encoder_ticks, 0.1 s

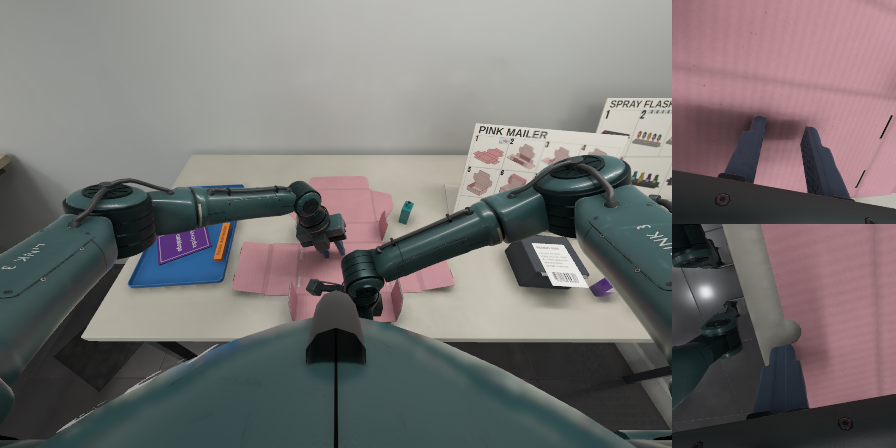R joints 77 17 -120 108 69 -63 8, 302 -43 19, -5 -1 -100, 100 1 -5, 0. L joints 69 16 -101 70 86 -53 54, 493 5 21, 1 -30 -95, 1 -95 30, 33. Torso joints 494. Base. Head 0 50. Camera 104 0 597, 64 0 -76, 0 -100 0
2923,2243,680,3271,2829,1336,2136,0,2830,2228,903,2839,3029,1446,2659,33,494,0,0,2048,2048,2617

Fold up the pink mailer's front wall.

2942,2250,693,3279,2841,1327,2129,0,2817,2225,903,2828,3036,1452,2646,34,493,0,0,2048,2049,2616
